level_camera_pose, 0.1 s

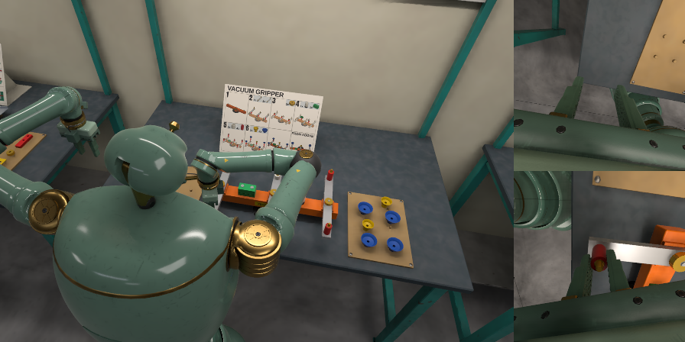R -130 893 683, 0 100 0, -16 0 99, 21. L -555 777 822, 0 100 0, 98 0 -19, 45. Base. Camera 1019, 2 72 69, 100 -3 0
R467723421500600500484500599021 L361694455500600500598500481045 B500500500

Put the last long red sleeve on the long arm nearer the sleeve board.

R467723421500600500484500599037 L361694456
